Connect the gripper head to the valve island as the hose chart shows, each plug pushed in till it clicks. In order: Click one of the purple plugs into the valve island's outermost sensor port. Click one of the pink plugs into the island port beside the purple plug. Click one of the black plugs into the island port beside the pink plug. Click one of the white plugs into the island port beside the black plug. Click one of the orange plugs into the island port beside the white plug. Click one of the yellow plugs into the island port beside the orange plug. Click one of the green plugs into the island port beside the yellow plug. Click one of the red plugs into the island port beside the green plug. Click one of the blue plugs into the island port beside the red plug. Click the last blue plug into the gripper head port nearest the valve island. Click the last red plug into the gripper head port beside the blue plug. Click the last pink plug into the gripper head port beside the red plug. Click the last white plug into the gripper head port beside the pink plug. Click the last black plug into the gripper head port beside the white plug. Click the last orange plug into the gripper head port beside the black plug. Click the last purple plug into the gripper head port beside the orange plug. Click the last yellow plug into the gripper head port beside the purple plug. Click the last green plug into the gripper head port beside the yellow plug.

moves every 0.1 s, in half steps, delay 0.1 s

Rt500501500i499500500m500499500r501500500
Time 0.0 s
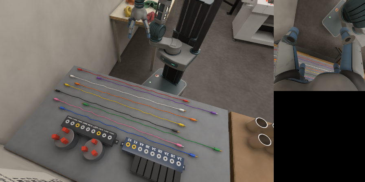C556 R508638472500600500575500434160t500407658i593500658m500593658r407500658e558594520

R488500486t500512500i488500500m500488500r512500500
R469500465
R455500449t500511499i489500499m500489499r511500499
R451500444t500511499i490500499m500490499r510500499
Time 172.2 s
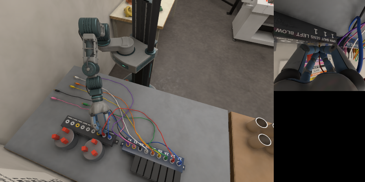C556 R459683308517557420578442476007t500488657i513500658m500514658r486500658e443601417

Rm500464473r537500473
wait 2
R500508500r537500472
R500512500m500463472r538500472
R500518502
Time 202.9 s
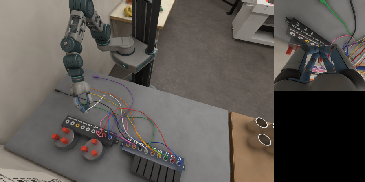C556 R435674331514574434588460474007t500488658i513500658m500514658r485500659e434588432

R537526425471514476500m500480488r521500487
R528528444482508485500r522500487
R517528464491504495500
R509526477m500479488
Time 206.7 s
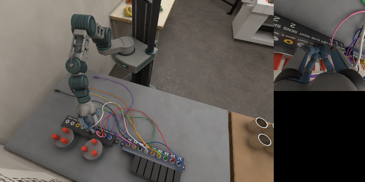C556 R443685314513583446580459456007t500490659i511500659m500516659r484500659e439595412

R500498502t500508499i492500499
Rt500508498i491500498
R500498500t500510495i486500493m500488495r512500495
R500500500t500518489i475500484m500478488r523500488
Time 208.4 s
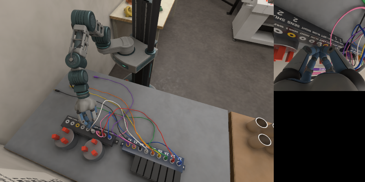C556 R443678314513579440581456461001t500490661i511500661m500511660r488500661e438593416

R501504492t500517491i478500488m500480489r521500489
R501506494t500523486i468500479m500470481r531500480
R501510494t500528482i461500472m500464474r538500473
R501516496
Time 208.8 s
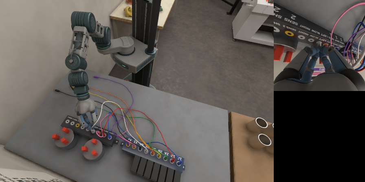C556 R444679313513579440581456461000t500492660i510500661m500509660r490500661e438594415

R500522500
R499526504
R499526504
R499520504t500526483i464500474m500467476r535500475
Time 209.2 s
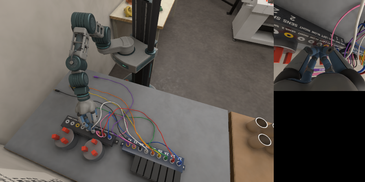C556 R443681313514578439581455461000t500492660i510500661m500509660r490500660e438595415

R499522504t500522487i469500480m500472482r530500481
Rt500518490i475500485m500478487r524500486
Rt500514493i481500490m500484491r518500490
Rt500512494i483500492m500486493r516500492
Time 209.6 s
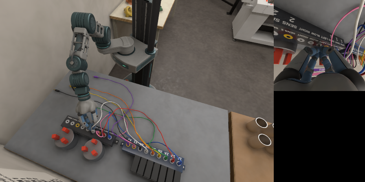C556 R444681313514577438581455462000t500491661i511500662m500510660r489500661e438595415

Rr516500492
Ri483500491
R500512498
R501504496
R501500496t500509494i487500492m500489494r513500493
R500496498t500500496i497500495m500499496r503500495
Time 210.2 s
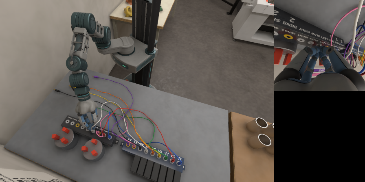C556 R444681313514578439581456461000t500491661i511500661m500510660r489500661e438594415

R499494504t500491497i506500496m500508497r494500496
R497492510t500490498i508500497m500509498r492500497
R496492516m500508499r493500498
R496492516r495500500
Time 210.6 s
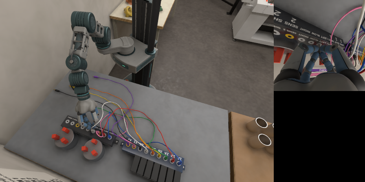C556 R443680315513579440581456461017t500481658i518500658m500518657r482500657e438593417

R498496512t500499500m500502500r498500500
hold
hold
R499494506
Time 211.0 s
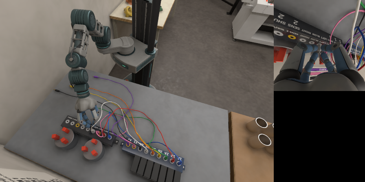C556 R443679316513579440581456461020t500480658i519500658m500519657r481500657e438592418

R495486518t500497500i503500500m500503500r497500500
R487472531
R478460541502500502500
R462454555509494507500
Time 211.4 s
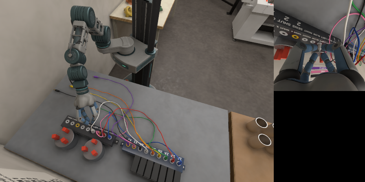C556 R440674322513579440581457460025t500478658i522500658m500522657r478500657e437588424

R446458567518486515500
R427466574527480522500
R414474578534476529500
R410482580538472532500
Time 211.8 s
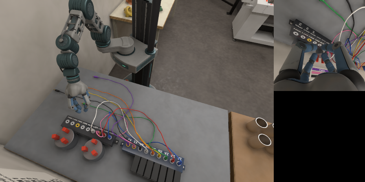C556 R426666338507589455591476466026t500477658i522500658m500522657r478500657e434584433

R408490580540470534500
R404498577541470534500
R402506575543470537500
R403512573543470537500
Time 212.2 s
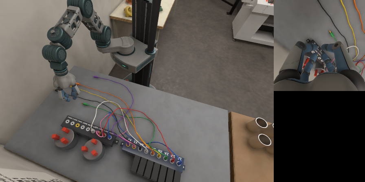C556 R406666355491598482599507484026t500477658i522500658m500522657r478500657e433583433

R404516573545468537500
R404524573545468539500
R405530571545468541500
R405538569546468543500
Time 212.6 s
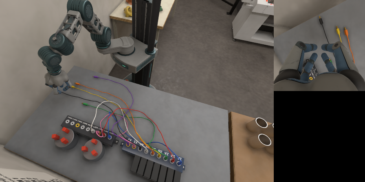C556 R385670370467594506594532513026t500477658i522500658m500522657r478500657e434586426

R410544566547468541500e499534451
R425550554543470539500
R441552544536476533500
R464548527523484522500
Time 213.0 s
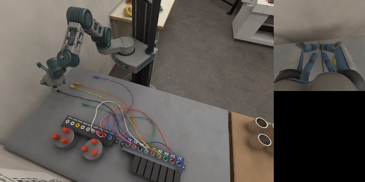C556 R368680383442578522578546543026t500477658i522500658m500522657r478500657e433592417

R482538512510492512500
R493522505503496505500
hold
hold
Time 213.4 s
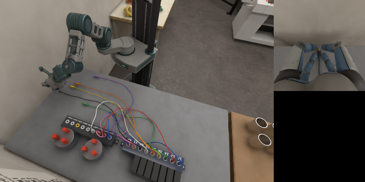C556 R366685384437574523574547548026t500477658i522500658m500522657r478500657e433595414

R500500500
hold
R500510500
R498526500
R498538500500502500500
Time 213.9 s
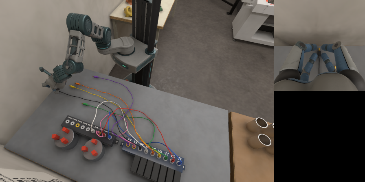C556 R366687384437574523574547548026t500477658i522500658m500522657r478500657e432596413

R498542500
R500538498
R500530500
R500520500
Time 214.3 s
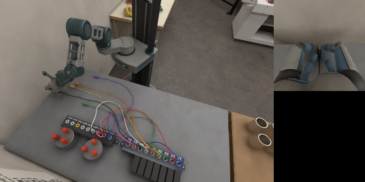C556 R365695384437574524574547548026t500477658i522500658m500522657r478500657e431600410

hold
hold
hold
Rt500505500i495500500m500495500r504500500
hold
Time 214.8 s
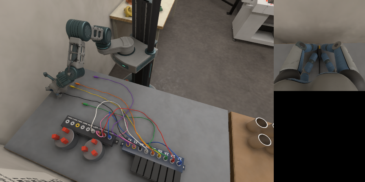C556 R365696384437574524574547548025t500478658i522500658m500522657r478500657e431601410

Rt500506500i495500500r504500500
Rt500506500i494500500m500495500r505500500
Rt500506500i495500500m500495500r505500500
Rt500506500i494500500m500494500r506500500
